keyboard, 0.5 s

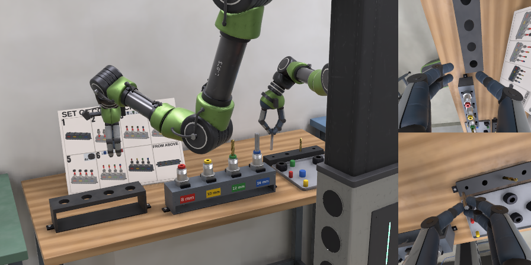R 246 731 1983, 1 100 2, 97 -1 22, 0, tips 0 -8 145, 12 11 147, -12 4 145. L -277 633 1601, 1 100 0, -14 1 99, 41, tips 0 29 145, 12 -28 147, -12 -29 147. Base. Camera 1690, -1 35 94, 100 3 0

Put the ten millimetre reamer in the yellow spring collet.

R> a67 r59 s80 i1 l1
